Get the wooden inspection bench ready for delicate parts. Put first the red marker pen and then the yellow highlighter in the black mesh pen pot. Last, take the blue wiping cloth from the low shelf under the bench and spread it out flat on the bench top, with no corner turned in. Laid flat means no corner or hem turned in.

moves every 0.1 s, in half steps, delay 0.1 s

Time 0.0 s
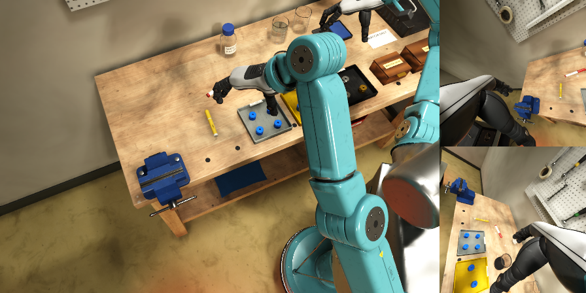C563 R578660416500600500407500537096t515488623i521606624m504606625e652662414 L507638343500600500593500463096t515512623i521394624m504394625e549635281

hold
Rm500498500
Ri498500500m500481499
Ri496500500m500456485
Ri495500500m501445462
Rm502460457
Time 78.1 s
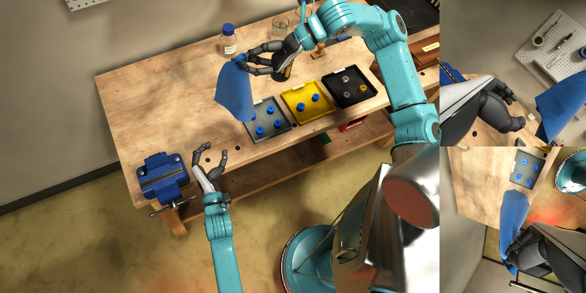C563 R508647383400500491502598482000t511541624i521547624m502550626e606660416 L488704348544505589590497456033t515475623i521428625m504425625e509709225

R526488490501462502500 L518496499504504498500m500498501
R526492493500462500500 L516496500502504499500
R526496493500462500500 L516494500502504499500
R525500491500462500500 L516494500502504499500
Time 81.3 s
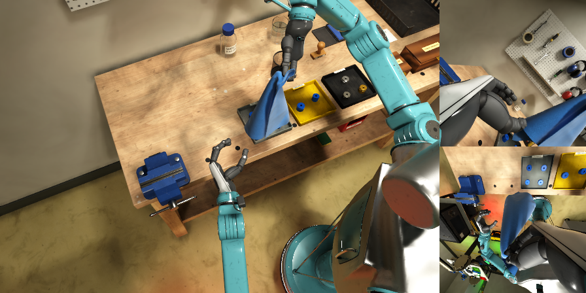C563 R531650373470500405516599494000t511542624i522547625m502551626e598669416 L502699347554497584584497446042t515481624i521425626m504425625e510711223

hold
hold
hold
hold
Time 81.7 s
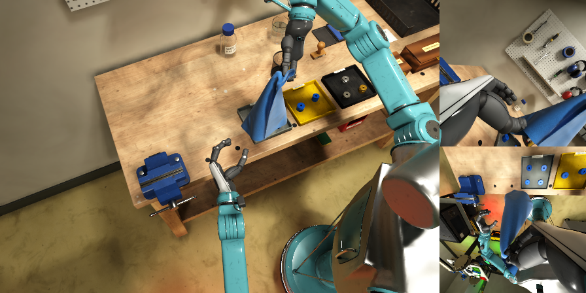C563 R531650373470500405516599494000t511542624i522547625m502551626e598669416 L502699347554497584584497446042t515481624i521425626m504425625e510711223

hold
hold
hold
hold
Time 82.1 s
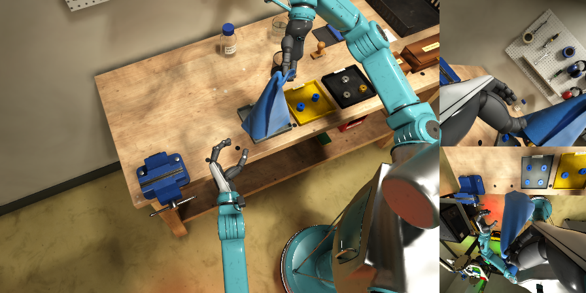C563 R531650373470500405516599494000t511542624i522547625m502551626e598669416 L502699347554497584584497446042t515481624i521425626m504425625e510711223

hold
hold
hold
hold
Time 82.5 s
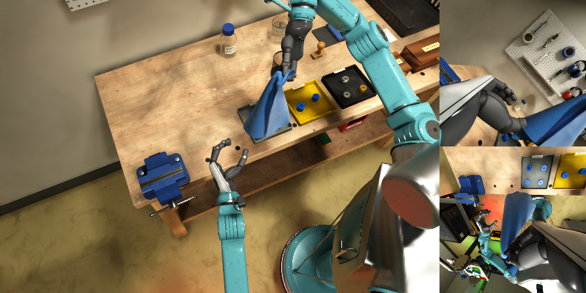C563 R531650373470500405516599494000t511542624i522547625m502551626e598669416 L502699347554497584584497446042t515481624i521425626m504425625e510711223

hold
hold
hold
hold
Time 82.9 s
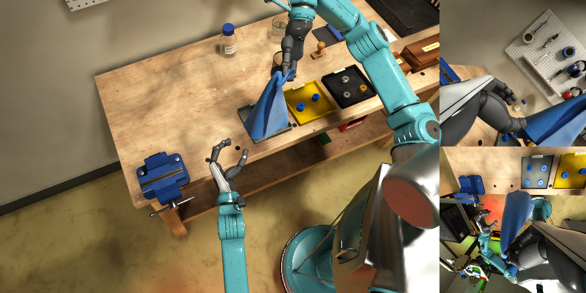C563 R531650373470500405516599494000t511542624i522547625m502551626e598669416 L502699347554497584584497446042t515481624i521425626m504425625e510711223

hold
hold
hold
hold
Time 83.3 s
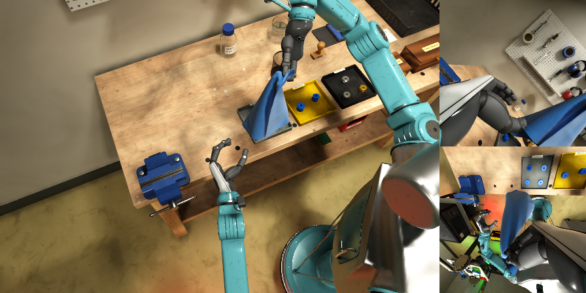C563 R531650373470500405516599494000t511542624i522547625m502551626e598669416 L502699347554497584584497446042t515481624i521425626m504425625e510711223

hold
hold
hold
hold
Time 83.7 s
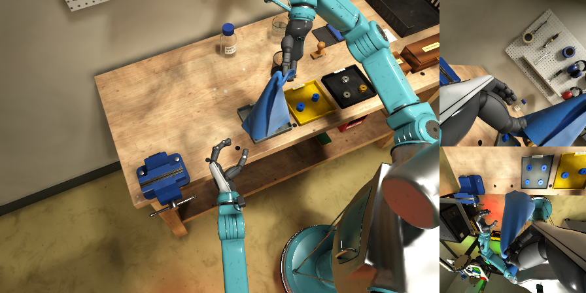C563 R531650373470500405516599494000t511542624i522547625m502551626e598669416 L502699347554497584584497446042t515481624i521425626m504425625e510711223

hold
hold
hold
hold
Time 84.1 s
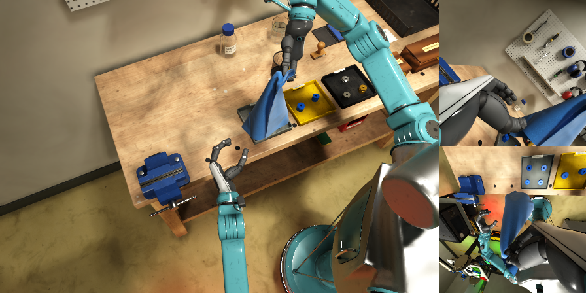C563 R531650373470500405516599494000t511542624i522547625m502551626e598669416 L502699347554497584584497446042t515481624i521425626m504425625e510711223

hold
hold
hold
hold
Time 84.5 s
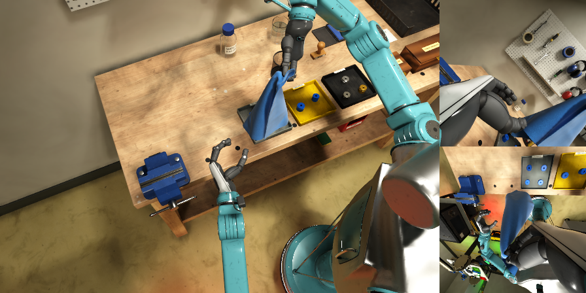C563 R531650373470500405516599494000t511542624i522547625m502551626e598669416 L502699347554497584584497446042t515481624i521425626m504425625e510711223

hold
hold
hold
hold
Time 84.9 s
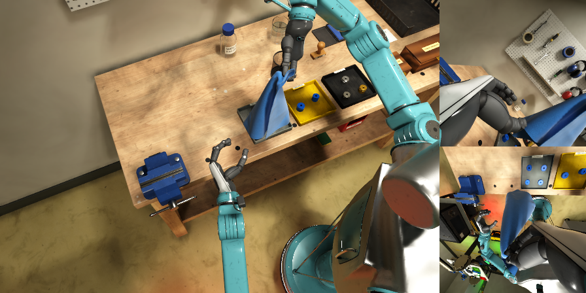C563 R531650373470500405516599494000t511542624i522547625m502551626e598669416 L502699347554497584584497446042t515481624i521425626m504425625e510711223

hold
hold
hold
hold
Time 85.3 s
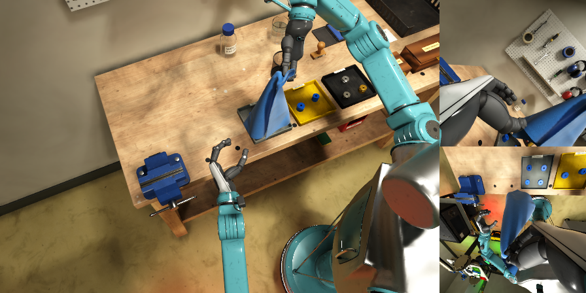C563 R531650373470500405516599494000t511542624i522547625m502551626e598669416 L502699347554497584584497446042t515481624i521425626m504425625e510711223

hold
hold
hold
hold
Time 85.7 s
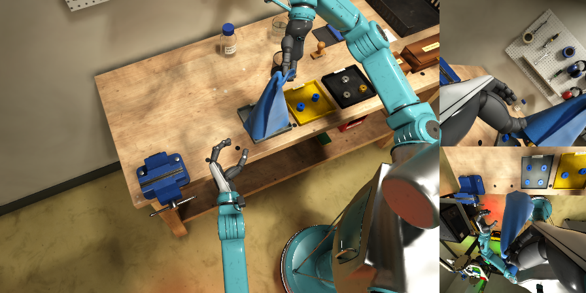C563 R531650373470500405516599494000t511542624i522547625m502551626e598669416 L502699347554497584584497446042t515481624i521425626m504425625e510711223

hold
hold
hold
hold
